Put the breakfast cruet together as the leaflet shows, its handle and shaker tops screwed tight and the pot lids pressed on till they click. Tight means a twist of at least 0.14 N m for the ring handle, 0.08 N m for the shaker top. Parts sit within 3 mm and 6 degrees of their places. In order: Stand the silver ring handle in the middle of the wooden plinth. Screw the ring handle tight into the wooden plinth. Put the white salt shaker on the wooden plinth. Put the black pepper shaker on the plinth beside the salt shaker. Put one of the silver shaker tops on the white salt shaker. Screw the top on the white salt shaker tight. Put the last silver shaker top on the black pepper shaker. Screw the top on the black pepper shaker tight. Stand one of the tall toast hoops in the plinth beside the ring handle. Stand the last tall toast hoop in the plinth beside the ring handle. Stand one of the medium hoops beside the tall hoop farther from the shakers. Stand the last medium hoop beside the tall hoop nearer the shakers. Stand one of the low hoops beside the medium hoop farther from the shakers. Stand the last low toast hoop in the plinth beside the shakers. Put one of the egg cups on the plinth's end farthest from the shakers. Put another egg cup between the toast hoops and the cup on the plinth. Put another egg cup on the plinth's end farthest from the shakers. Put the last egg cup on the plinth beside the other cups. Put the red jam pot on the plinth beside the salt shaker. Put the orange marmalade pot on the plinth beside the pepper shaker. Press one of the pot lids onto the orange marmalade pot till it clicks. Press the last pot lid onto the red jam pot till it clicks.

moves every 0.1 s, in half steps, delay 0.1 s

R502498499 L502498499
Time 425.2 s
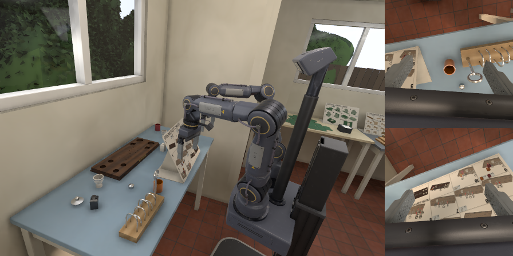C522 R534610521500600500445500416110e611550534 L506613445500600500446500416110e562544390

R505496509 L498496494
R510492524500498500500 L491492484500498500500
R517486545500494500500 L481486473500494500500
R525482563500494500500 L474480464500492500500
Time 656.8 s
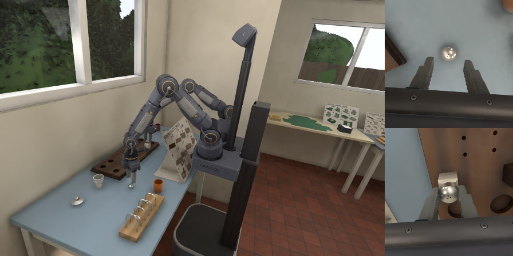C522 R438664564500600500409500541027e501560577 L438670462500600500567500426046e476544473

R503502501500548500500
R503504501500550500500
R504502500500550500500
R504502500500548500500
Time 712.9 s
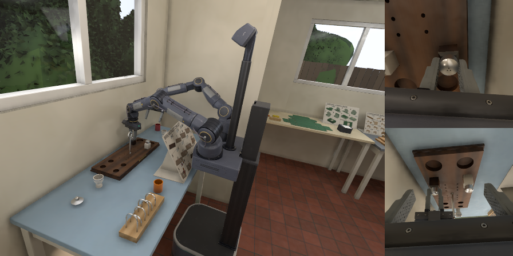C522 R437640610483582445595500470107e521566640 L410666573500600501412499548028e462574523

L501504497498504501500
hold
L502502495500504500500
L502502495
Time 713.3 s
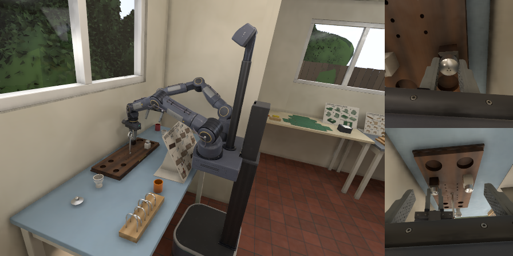C522 R437640610483582445595500470107e521566640 L409666573500600500414500550028e462575523

L502502495500502500500
L502502495497504499500
hold
L502504495500502500500
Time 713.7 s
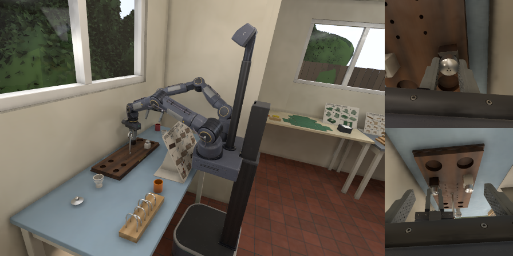C522 R437640610483582445595500470107e521566640 L409666573500600501415500553028e462575523

L502504495500504500500
L502502495
L503502497498504501500
hold
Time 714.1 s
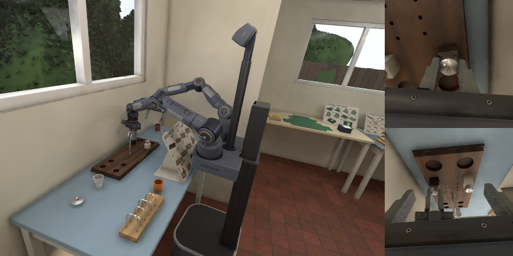C522 R437640610483582445595500470107e521566640 L409666573500600501416500554028e462575523

L502502495500504500500
hold
L502504495499502498500
L502502495497504499500
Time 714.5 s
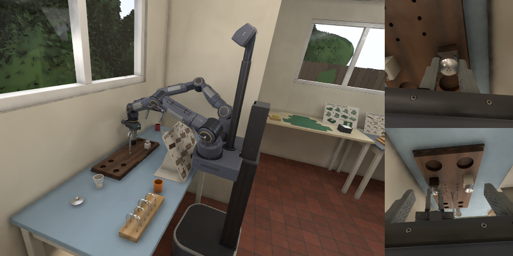C522 R437640610483582445595500470107e521566640 L409665573500600501417499556028e462575522

L503502497498504501500
L502504495500504500500
hold
L502502495500502500500
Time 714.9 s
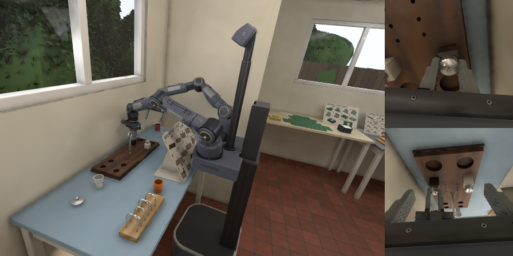C522 R437640610483582445595500470107e521566640 L409666573500600501419500558028e462575522

hold
L503502497498502501500
hold
hold
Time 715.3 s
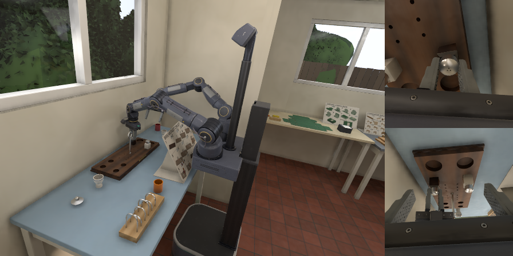C522 R437640610483582445595500470107e521566640 L410666573500600501420499559028e462575522

L500502496499504498500
L500502496499508498500
L502502495500508500500
L502502495500508500500
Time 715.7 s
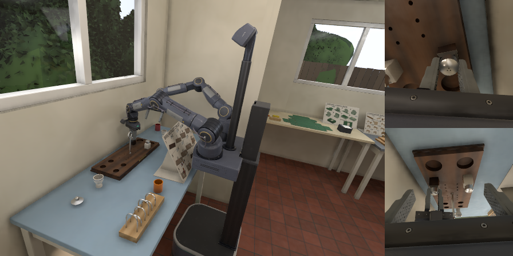C522 R437640610483582445595500470107e521566640 L409666573500600501422500562028e461575522

L502502495500508500500
L502502495500508500500
hold
hold
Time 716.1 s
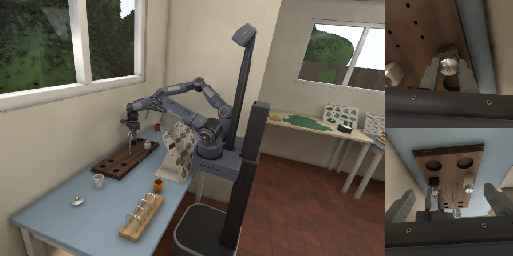C522 R437640610483582445595500470107e521566640 L409666573500600501425500566028e461575522

hold
R501492497 L501498497500500500500
hold
hold
R504500498
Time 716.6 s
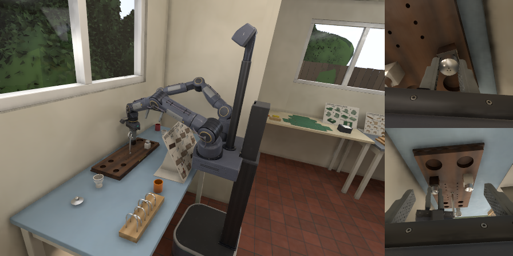C522 R437639610483582445595500470107e521565640 L409666573500600501425500566028e461575522

L501498497500500500514
L501498497500500500512
hold
hold
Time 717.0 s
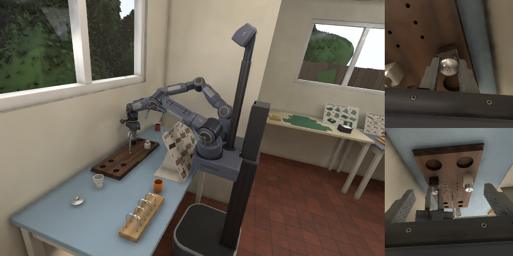C522 R437639610483582445595500470107e522565640 L409665573501600501425500566028e461575522

hold
hold
L504494498
L503482497
L501466497
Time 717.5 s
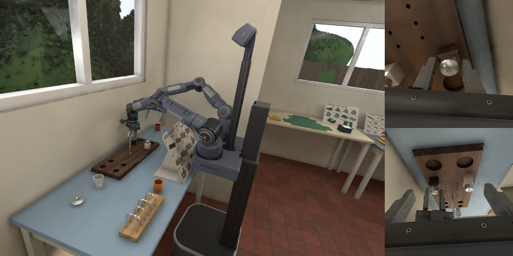C522 R437639610483582445595500470107e521565640 L409665573500600501425500566040e461575522

L502444499
L504440498
L504466498
hold
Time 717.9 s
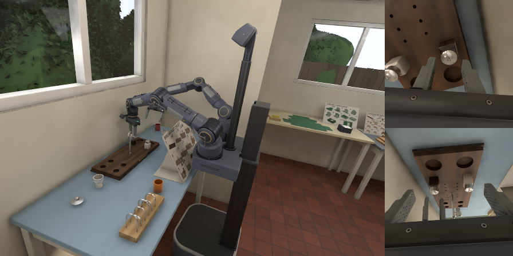C522 R437639610483582445595500470107e521565640 L409655573500600501425500566040e463569520

hold
hold
hold
L503478497498498501503
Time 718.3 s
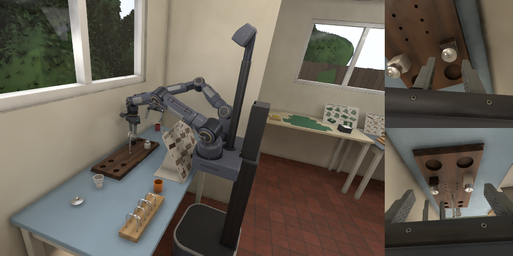C522 R437639610483582445595500470107e521565640 L409654573500600501425500566040e463569521

L505456496498496501497
L507434497500494500500
L510420494500492500493
L511412480498490501500
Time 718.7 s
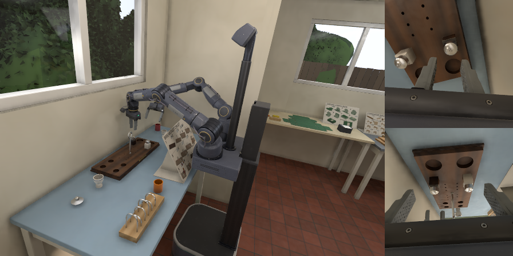C522 R437639610483582445595500470107e522565640 L410643572500600500423500563032e465565520

L511414463498486501500
L508436447504478500500
L506464435508470499500
L505480418508466499500
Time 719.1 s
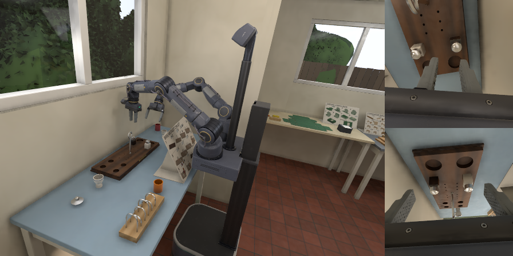C522 R437639610483582445595500470107e521565640 L412628564500600502415499552033e469553513

L508490410508466499503
L512492404508466499500
L516494402508468499500
L511496400508468499495
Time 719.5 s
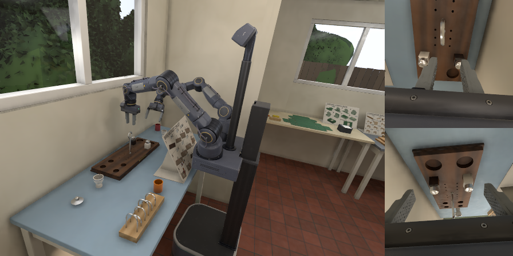C522 R437639610483582445595500470107e521565640 L414626544499600508404497528036e474543497

L505496403508468499494
L505496403508468499500
L506496404508466499504
R502498499 L508496404508466499500
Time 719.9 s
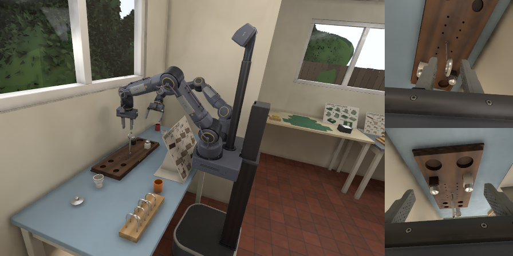C522 R437639610483582445595500470107e521565640 L415625522497599514400496503032e481537482

L509494401508468499500
L508492399508468499500
L507490402506468500500
L511494402506468500500
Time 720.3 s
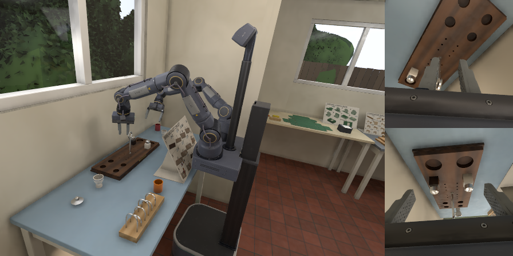C522 R437639610483582445595500470107e521565640 L416624500493598519403498478030e488533472

L517498406508468499503
L524502408509468501500
L532506409509468505493
L543508415508472508500
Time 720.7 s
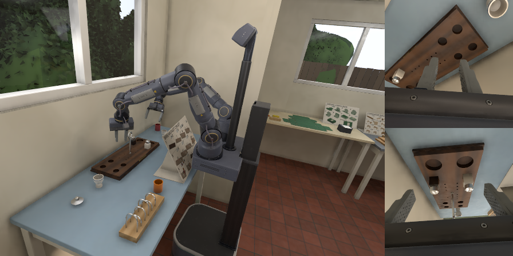C522 R437639610483582445595500470107e521566640 L420624480487597523411499454033e496531465

L554512417508476510500
L563514422508476510500
L564514426508476510500
L565516432508476510500
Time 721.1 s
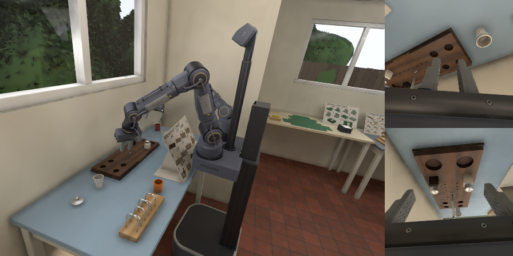C522 R437639610483582445595500470107e521566640 L432627462476594526422497438026e507527461

L567518431508476510497
L563514433508478510507
L563512428508476510500
L562514429508476508500
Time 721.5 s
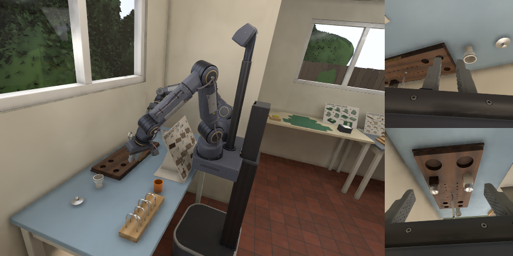C522 R437639610483582445595500470107e521566640 L445631446464590526435496424023e516525460

L563518426508476508500
L565518428508476510500
L563516428508478510497
L564518424508476510507
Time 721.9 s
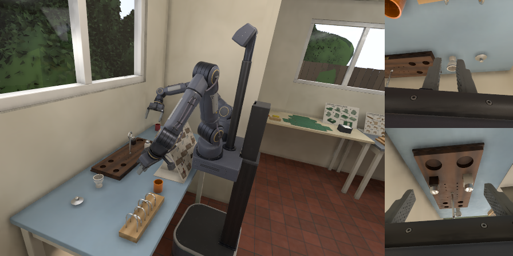C522 R437639610483582445595500470107e521566640 L459635430453585524450497413023e517525458

L561522423508474510500
L554532428506476510500
L540542440506482508500
L517556467504490505500
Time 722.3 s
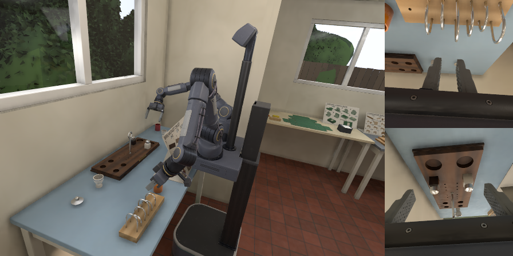C522 R437639610483582445595500470107e521566640 L471641414443580520466500406023e514530450

L501564491
L495552504
L498534505
L500516504
